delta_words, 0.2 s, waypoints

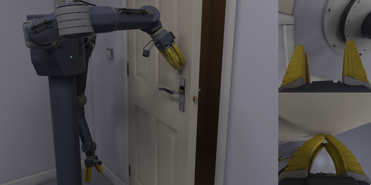R 174 106 1037, 58 81 8, 24 -7 -97, 0. L -335 972 1600, 12 99 -3, -54 4 -84, 110. Camera 1241, 0 21 98, 100 1 0

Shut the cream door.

R right 48 away 18 tipright 3 L right 0
